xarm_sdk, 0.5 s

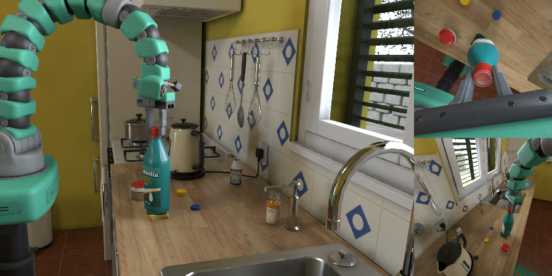R 447 -92 274, 0 0 -100, 69 -72 0, 34. Camera 291 -1172 496, 28 94 -22, 96 -28 3
arm.set_servo_cartesian([447.1, -92.2, 273.8, 179.8, 0.0, 43.6])
arm.set_gripper_position(265)

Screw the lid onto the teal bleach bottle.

arm.set_servo_cartesian([447.6, -92.4, 293.6, 179.9, 0.2, 64.6])
arm.set_gripper_position(187)
